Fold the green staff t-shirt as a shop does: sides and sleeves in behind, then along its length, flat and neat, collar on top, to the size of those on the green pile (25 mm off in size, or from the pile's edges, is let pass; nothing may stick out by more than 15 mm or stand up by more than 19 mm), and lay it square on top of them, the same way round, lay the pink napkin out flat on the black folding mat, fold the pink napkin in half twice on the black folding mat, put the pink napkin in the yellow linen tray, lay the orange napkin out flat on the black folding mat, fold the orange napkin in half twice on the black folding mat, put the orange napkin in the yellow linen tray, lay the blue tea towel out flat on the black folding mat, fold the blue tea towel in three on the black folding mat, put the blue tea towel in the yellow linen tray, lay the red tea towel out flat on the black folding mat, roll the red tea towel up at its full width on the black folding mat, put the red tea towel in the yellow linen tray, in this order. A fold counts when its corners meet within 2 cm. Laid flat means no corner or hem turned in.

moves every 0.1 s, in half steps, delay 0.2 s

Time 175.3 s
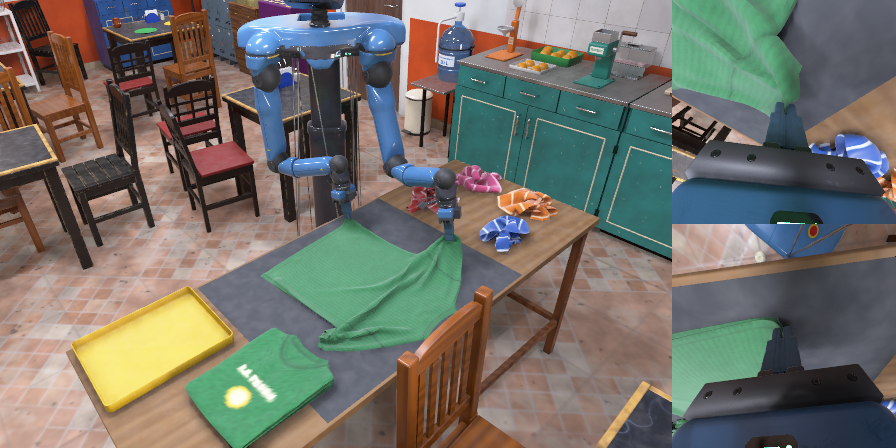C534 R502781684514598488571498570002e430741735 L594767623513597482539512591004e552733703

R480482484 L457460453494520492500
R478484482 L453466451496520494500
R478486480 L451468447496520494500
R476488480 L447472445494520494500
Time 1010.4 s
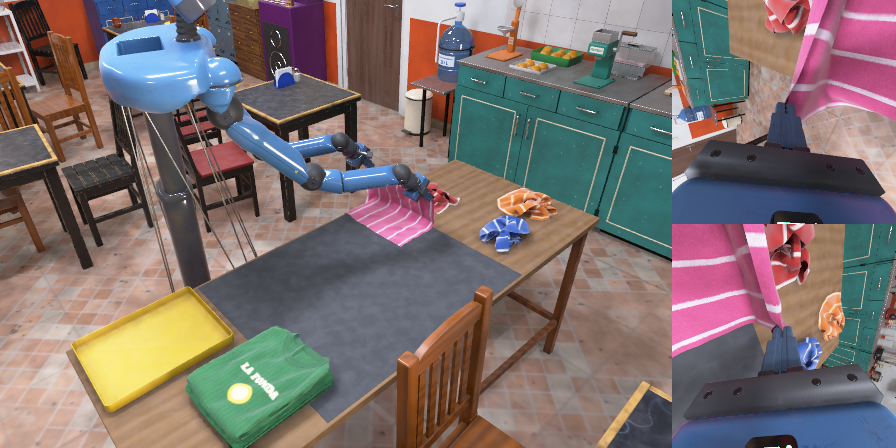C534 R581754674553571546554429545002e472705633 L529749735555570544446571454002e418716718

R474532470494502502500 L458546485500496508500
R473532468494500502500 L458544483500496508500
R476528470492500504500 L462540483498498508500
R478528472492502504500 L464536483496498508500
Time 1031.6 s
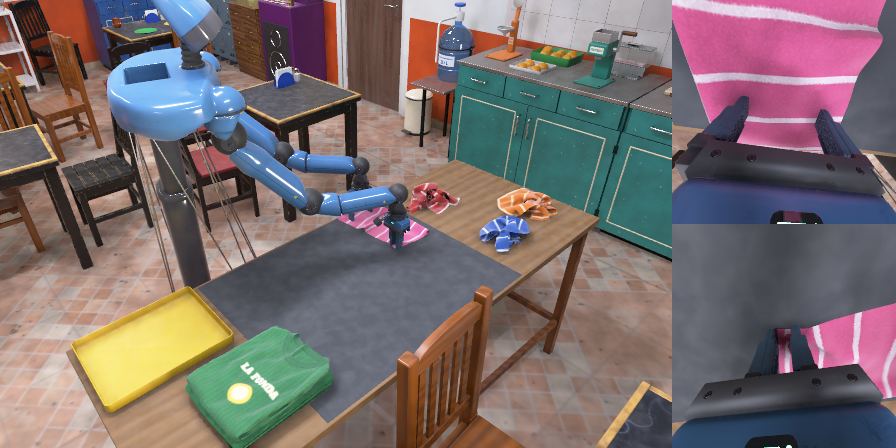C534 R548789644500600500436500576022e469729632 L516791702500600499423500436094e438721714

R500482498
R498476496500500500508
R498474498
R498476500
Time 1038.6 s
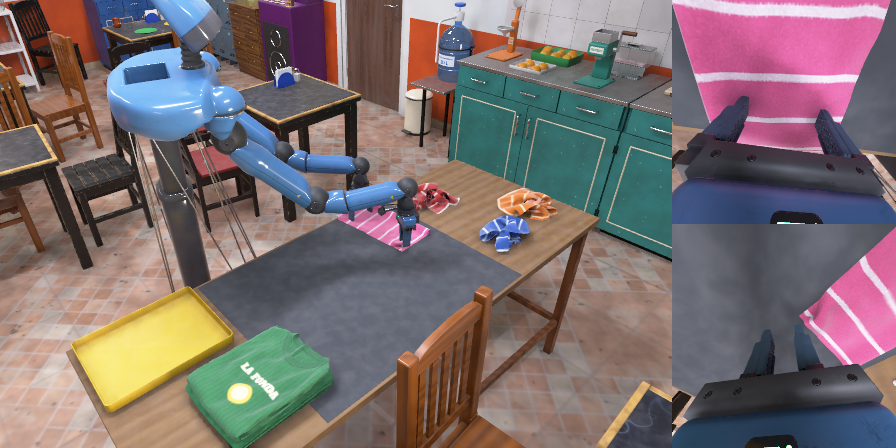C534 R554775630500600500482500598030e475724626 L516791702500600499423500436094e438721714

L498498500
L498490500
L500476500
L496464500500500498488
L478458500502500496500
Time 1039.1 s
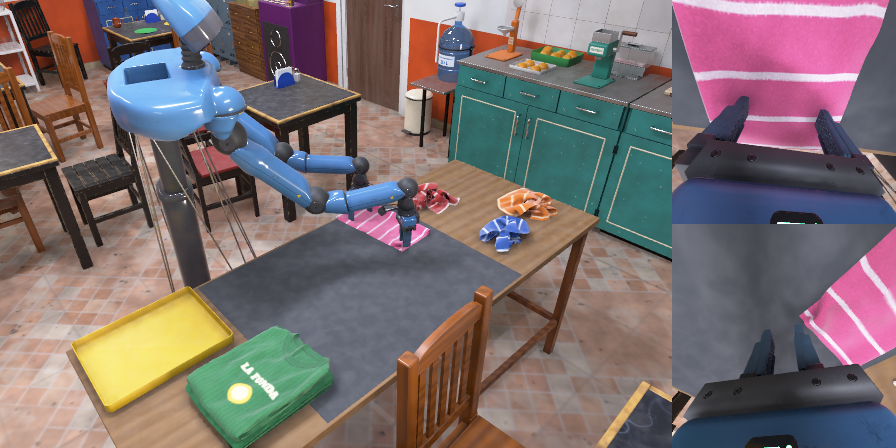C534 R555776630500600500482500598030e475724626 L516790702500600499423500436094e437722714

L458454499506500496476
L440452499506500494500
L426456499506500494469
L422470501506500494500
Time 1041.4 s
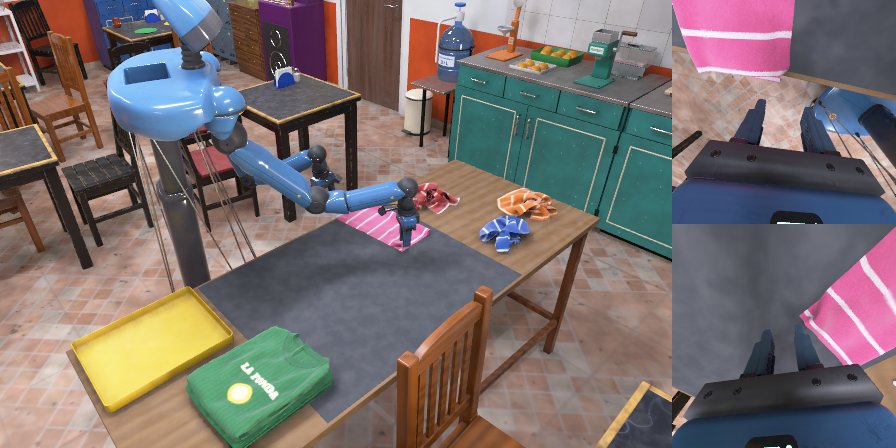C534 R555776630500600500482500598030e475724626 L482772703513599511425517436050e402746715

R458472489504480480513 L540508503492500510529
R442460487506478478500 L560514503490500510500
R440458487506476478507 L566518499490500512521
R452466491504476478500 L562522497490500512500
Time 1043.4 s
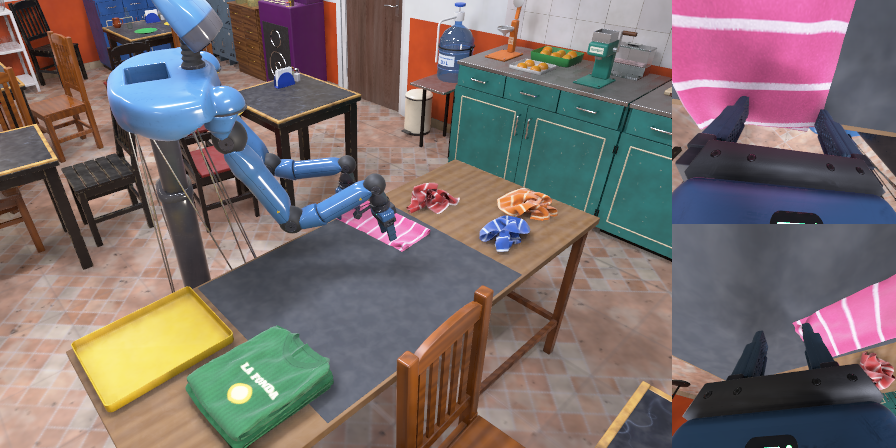C534 R539764627524597510458501591050e453741622 L503790705500600499424500436094e423734716

hold
L496502504
L494502508
L492502510
L492502510
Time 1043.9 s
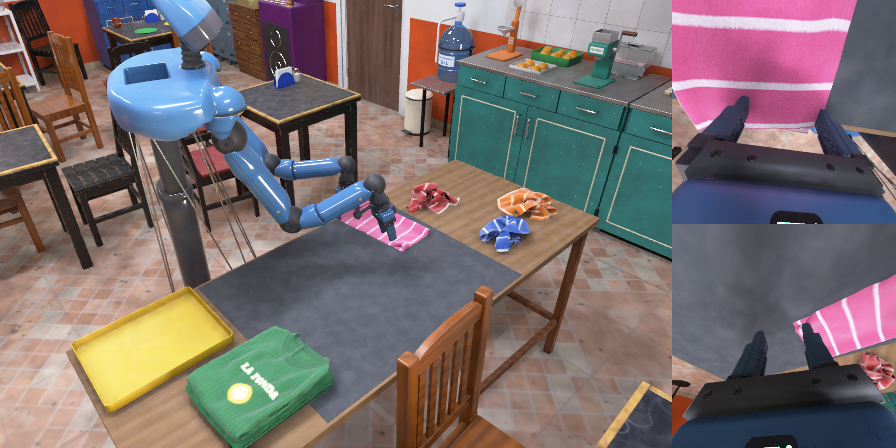C534 R539764627524597510458501591050e453741622 L502791705500600500424500436094e423735716

L490502510
L492502510
L494502506
L496502504
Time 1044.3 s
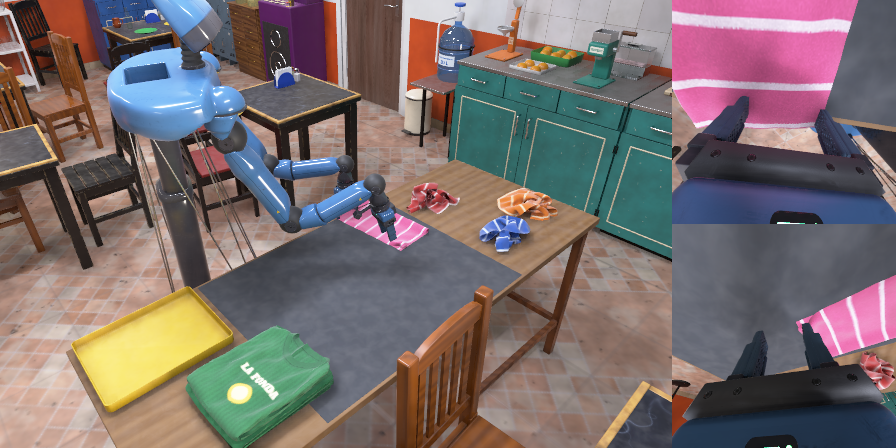C534 R539764627524597510458501591050e453741622 L500791707500600499424500436094e421736717

hold
L498496502
L498486502
L498474504
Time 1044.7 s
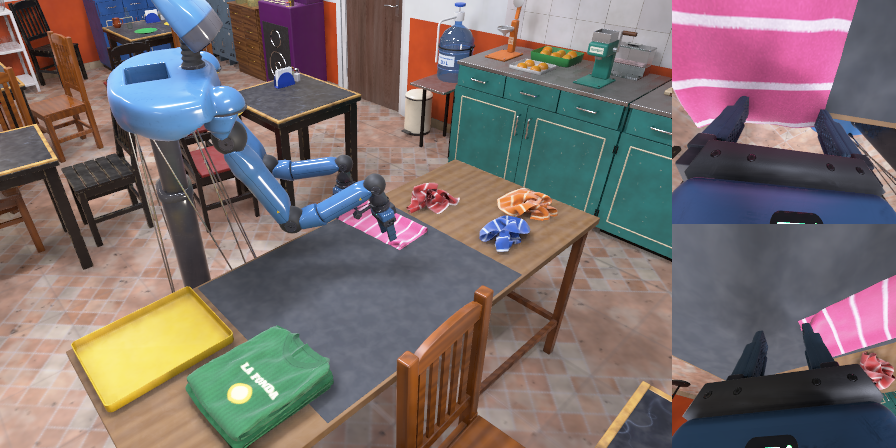C534 R539764627524597510458501591050e453741622 L500791708500600499424500436094e420737718

L498464506
L490454506502504498496
L480448506506510494500
L468442507510514490491
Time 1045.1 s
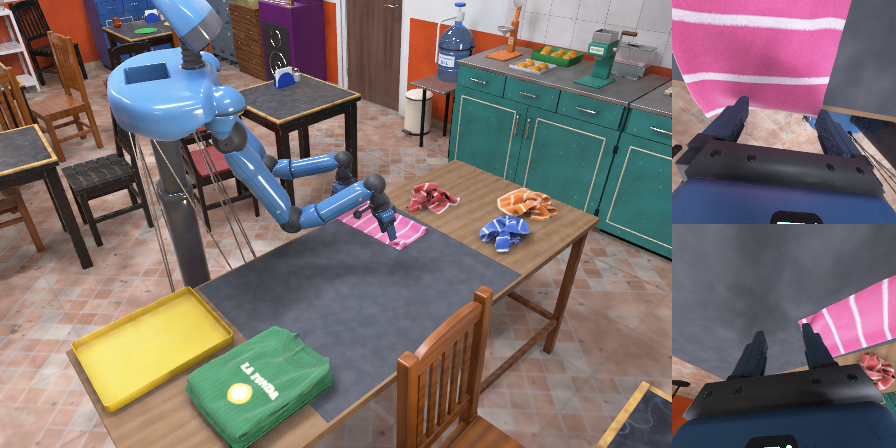C534 R540764627524597510458501591050e453741622 L499786709500600499424500436094e420737718

L462436509512514490500
L464442507512514490495
L472456504512516490500
L484472502508512492500
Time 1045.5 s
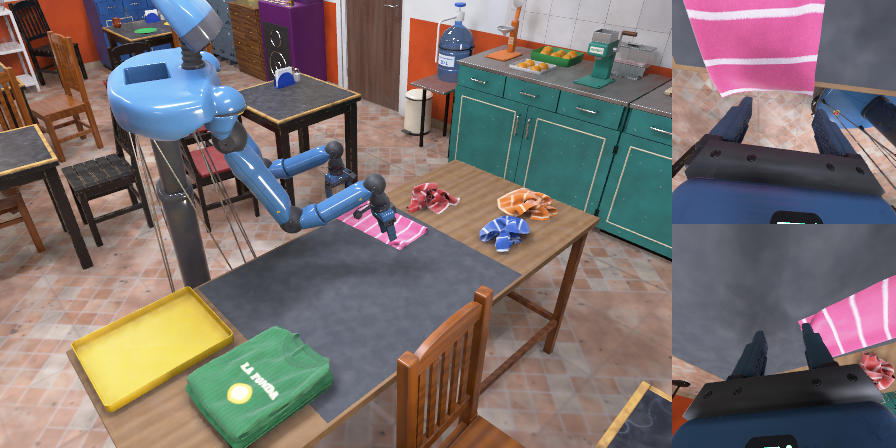C534 R539764627524597510458501591050e453741622 L493773711507600506418509443085e414740718

hold
L500498500
L500500500
hold
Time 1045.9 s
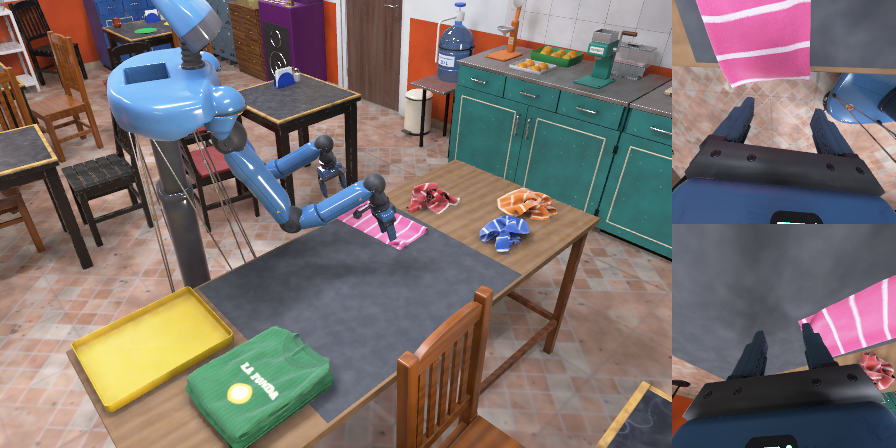C534 R539764627524597510458501591050e453741622 L489766712514598510415517451080e410743717

R498498502500496496500 L498498500504512500500
R494494506498488492500 L498496502510532500500
R490490512496482490506 L498492504514546498500
R486490520498480488500 L496488508516550498500
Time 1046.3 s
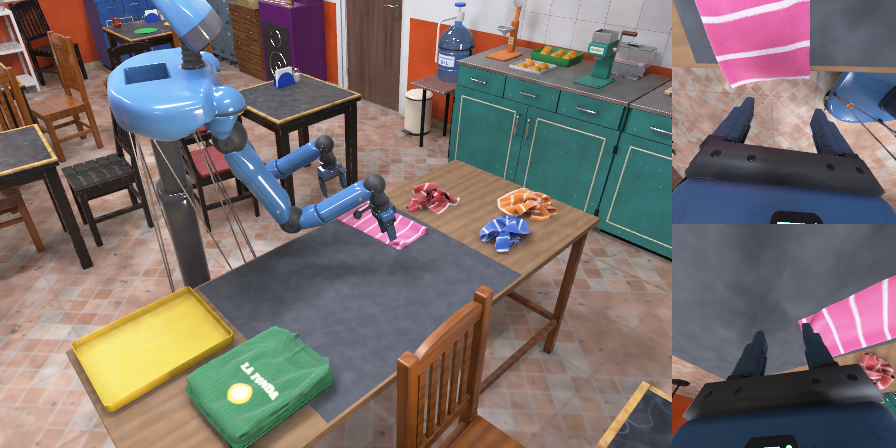C534 R539764627525596510457502590050e452741622 L489766712514598511413518454080e410743717

R480488526498480488500 L492484510516548498500
R474484530498482488500 L492482510514548498500
R471480536498482488506 L490480512514548498500
R467480541498480488500 L488478512516548498500
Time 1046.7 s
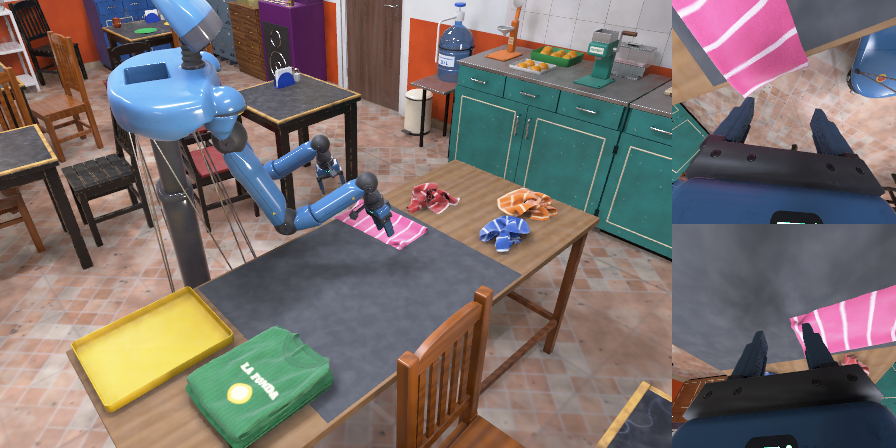C534 R536762631531594512444508583055e447744623 L488764713520597516403522490080e407744717

R465480541496480488500 L488478512516550498500
R465482541496482488500 L486478514516550500500
R463486541498482490509 L486478514516548500500
R463486539498480490500 L486480512514548498500
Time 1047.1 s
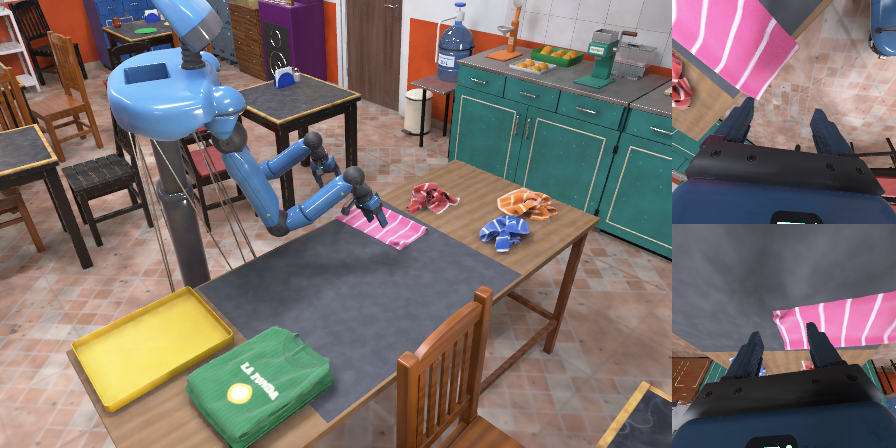C534 R529757640538591515434516574061e439747625 L486759716528594518407522529080e402746717

R465486537498480488500 L488484512514548498500
R467488537498482488500 L488486510516548498500
R469490538498482488500 L488488508518548498500
R471490536496480488500 L488492510524544498500
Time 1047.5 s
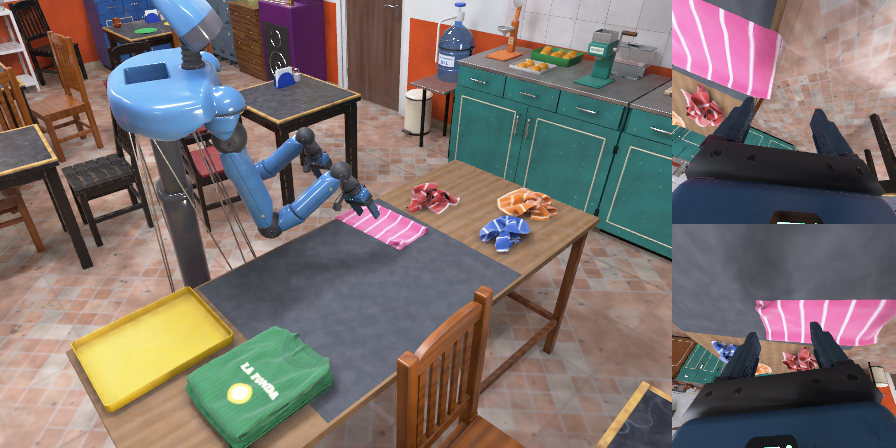C534 R522754649544588519426523563070e432749627 L483755719536592516425518564080e398747719

R473492534494480486503 L488494510528542498500
R473492532494480486500 L490492508528542498500
R473492532494480486500 L488490508528542498500
R471492532494480488500 L488492508528542498500
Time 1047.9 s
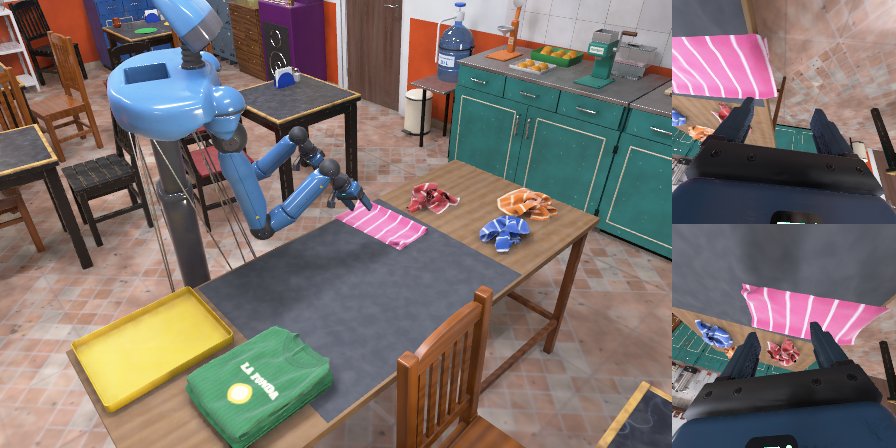C534 R515752657549584523420533551070e424751627 L480753721543588518452505588080e392749720

R471494532492480488506 L490494508528542496500
R471496532492480486500 L490492506528542496500
R471496534494480486504 L488492506528542498500
R469496534494480486500 L490494504528542498500
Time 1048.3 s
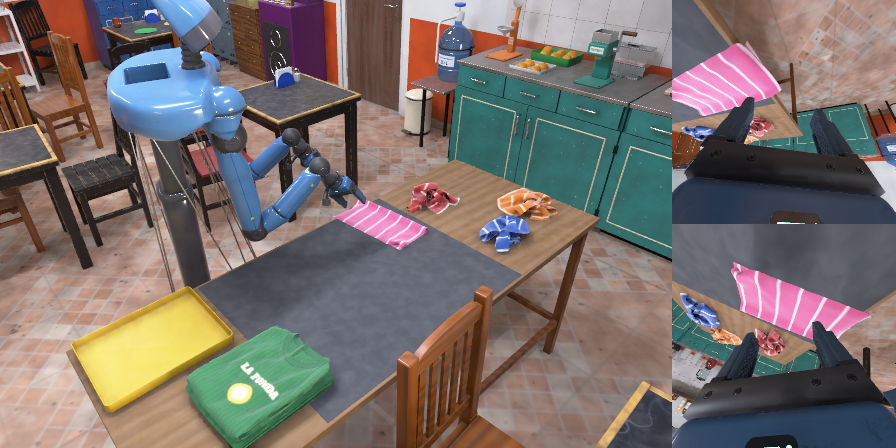C534 R509751664554580526417544536076e418751626 L478751723551583521483486597080e385751721

R467496533494480486500 L492496502526542496500
R467498533494480486500 L490496500526542496500
R463498537494480486500 L490498498530542498500
R459498541492478486500 L490500498534540499500
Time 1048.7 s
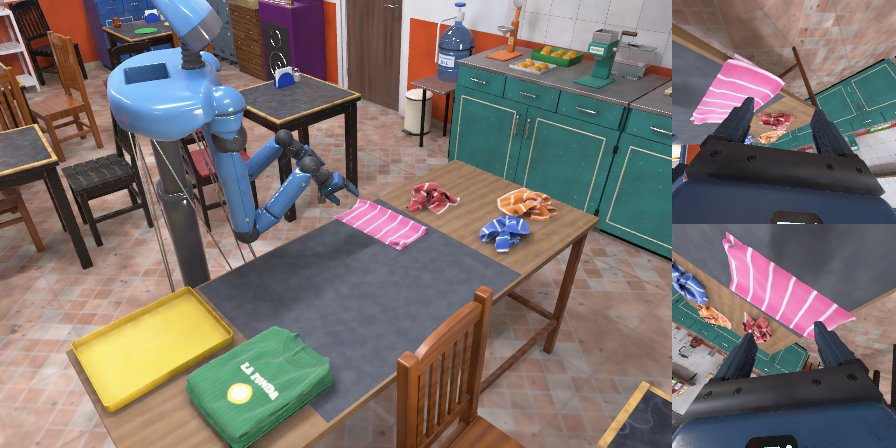C534 R502750672558575531418554521080e410752623 L476750723560577520514465593080e377752722

R453500545490476484500 L488504496534540497500
R449504547488476482500 L488508494534540497500
R449508545488478482500 L486508494534540497500
R453508543490478482500 L486506494534540497500
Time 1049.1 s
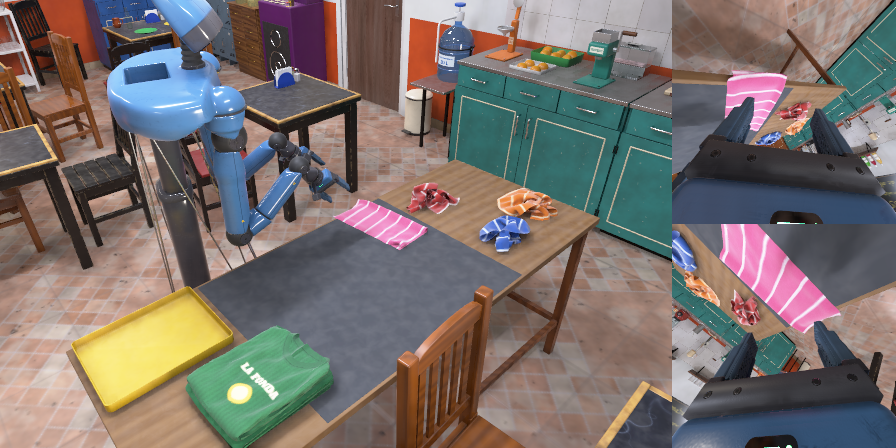C534 R494750681561571536423564503080e404752619 L473750723567572518540444573080e368752724

R461508535490476484500 L490506492534540499500
R474506526488476484500 L494504492536540499500
R486502514492482488500 L496502496526530498500
R494500504498492494500 L498502498512514498500
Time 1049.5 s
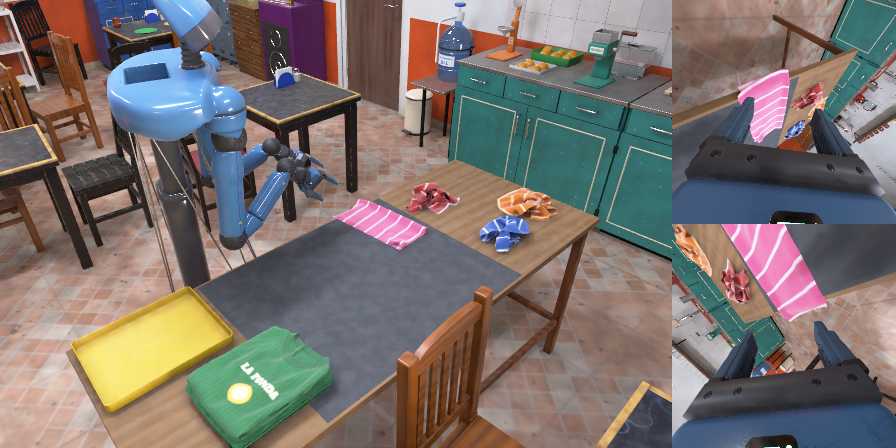C534 R483751690563566541434573485080e401751613 L471751721574566514556428541080e358751725

R498498502500498498500
hold
hold
B500501499
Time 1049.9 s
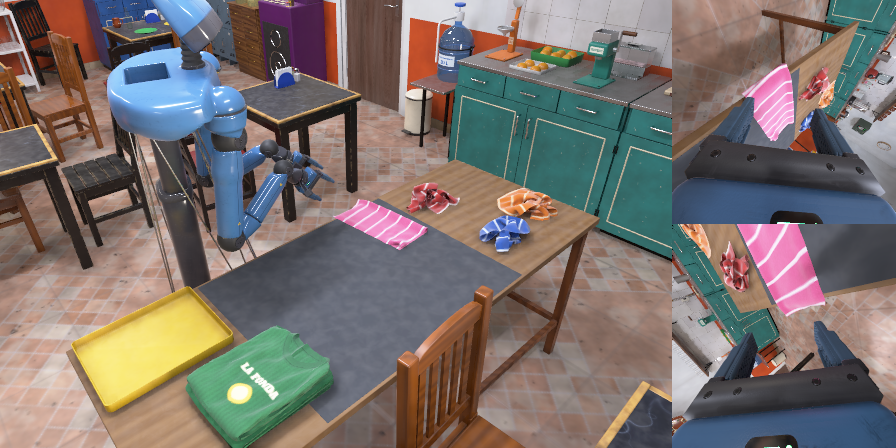C534 R481752692564563543440577477080e400751610 L470752721577563512560423523080e355751726

B500505494
R500500500 B501511488
B502517482
B502522476
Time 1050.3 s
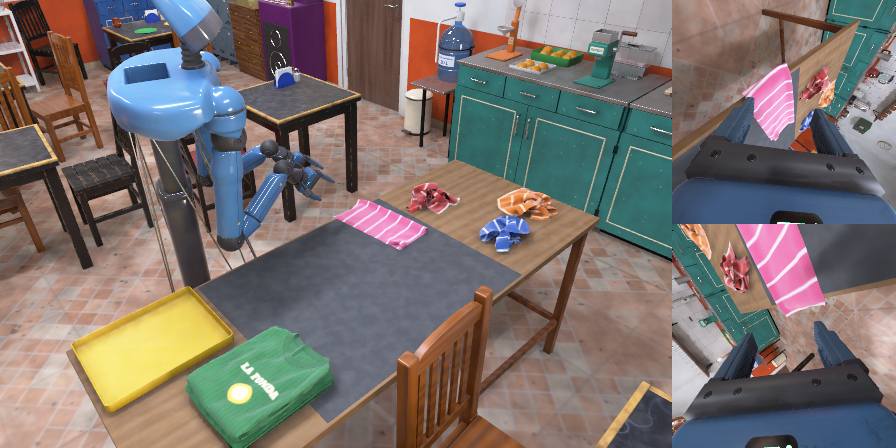C534 R481752692564563543440577478080e399751611 L471752720577563511560423522080e355751727

B503527470
B503532464
B504537459
B505541454
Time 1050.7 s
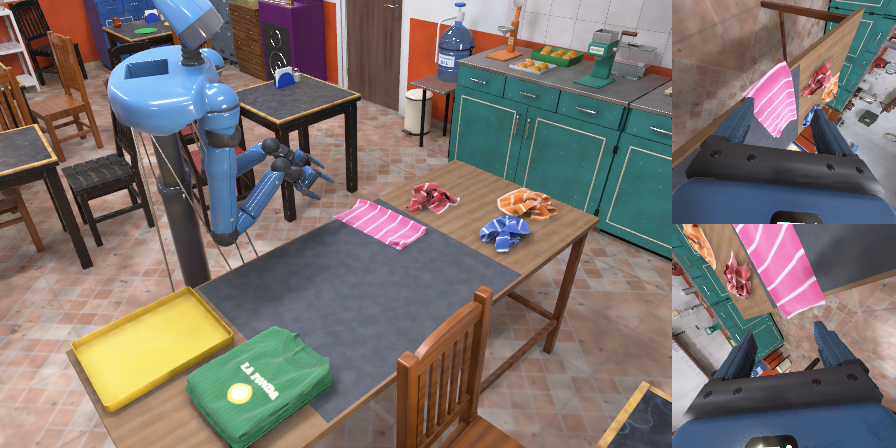C534 R481752693568563537438577483080e393751618 L472752723577563505561423518080e357751737

B506545449
B506550444
B507553441
B508556438
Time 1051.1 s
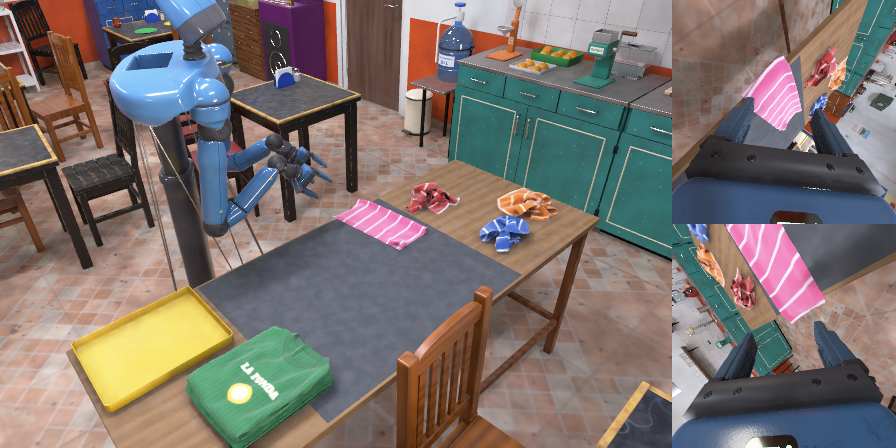C534 R479752695573563527436577492080e382751633 L475752726577563493563423508080e363751756

B508558435
B508560432
B509562430
B509563429
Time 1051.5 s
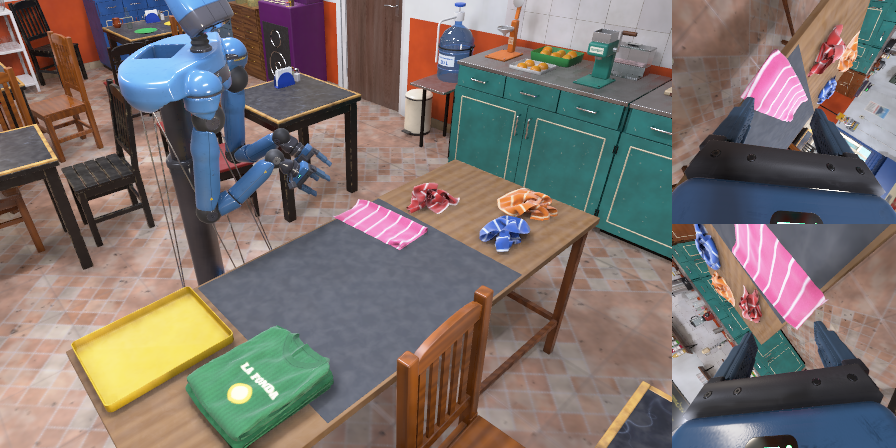C534 R478752699576563512436577504080e370751656 L480752729575563478564423496080e375751780

B509563429
B509564429
B509564429
L502500500 B509562430
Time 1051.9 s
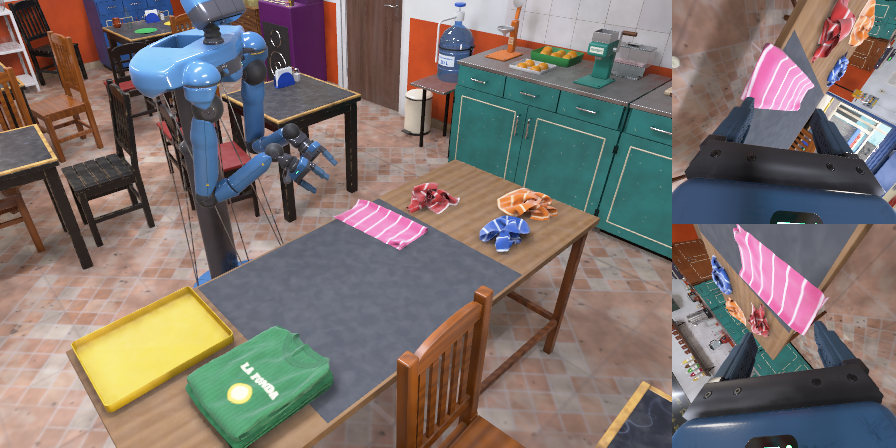C534 R477752703577563495438577518080e363751684 L486752732568563463561423482080e395751804

B509561431
B508559434
B507557436
R500500498 B507554439
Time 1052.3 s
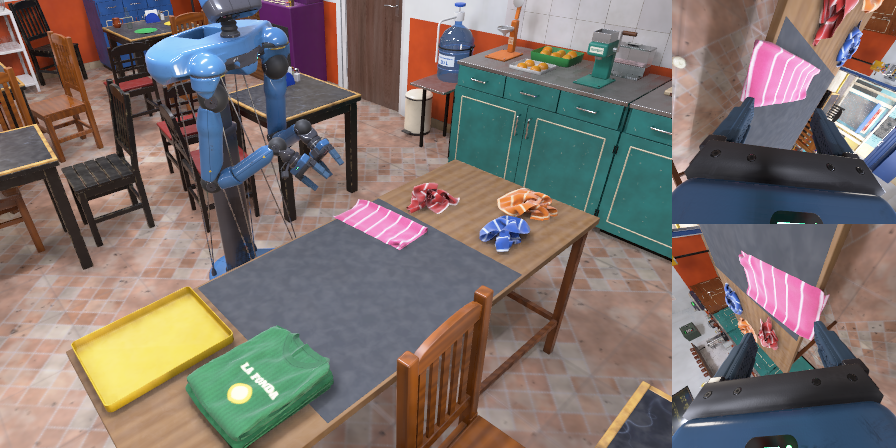C534 R477752706574563479444577531080e362751713 L492752733558563449556423469080e419751823

B507551442
B506547447
B505544451
B505539456
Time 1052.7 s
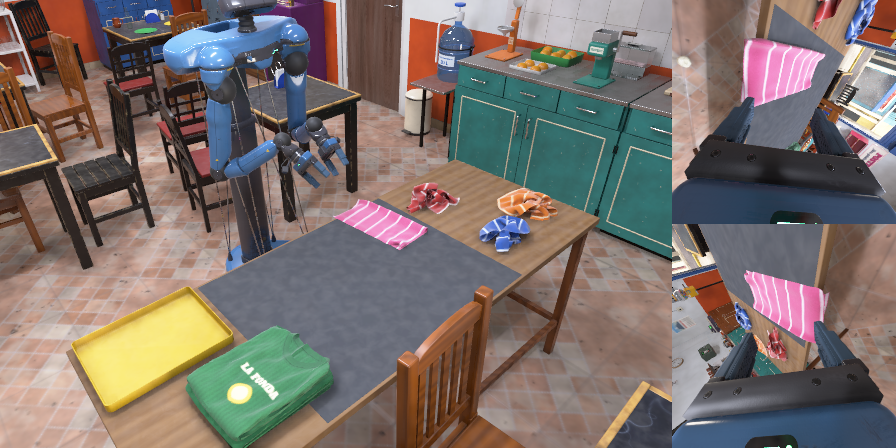C534 R478752709569563465450577541080e366751738 L498752733548563439549423460080e443751835

B504535461
B503530467
B502525472
B502519478
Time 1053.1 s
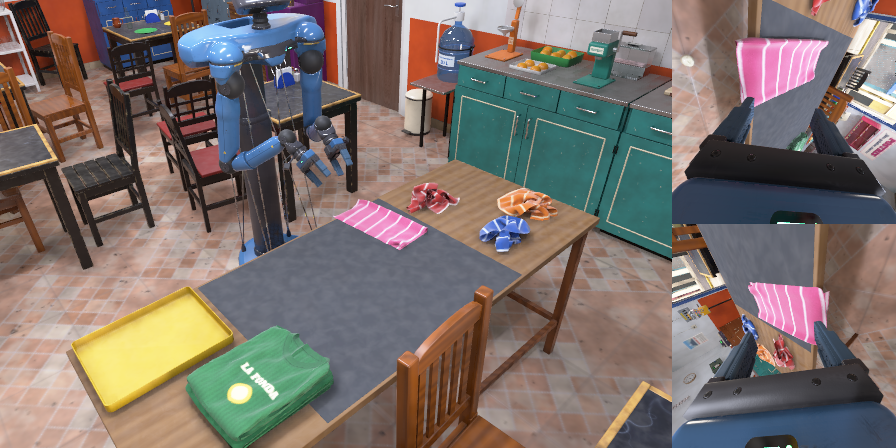C534 R479752711564563457456577547080e372751755 L502752732540563433544423453080e462751841

B501514484
B501508491
hold
hold
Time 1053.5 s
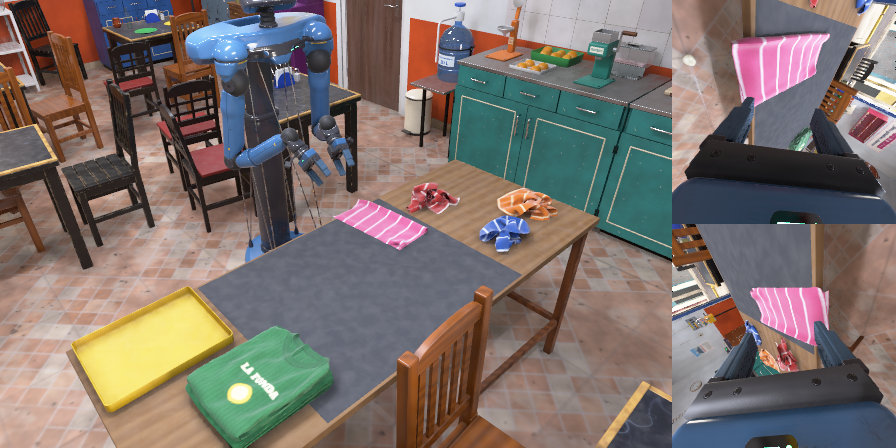C534 R480752712561563453459577550080e376751764 L504752732535563431541423451080e471751843

hold
R500504500 L500504500
R500516502e500518500 L500516502e500518500
R500532502e500536500 L500534502e500536498
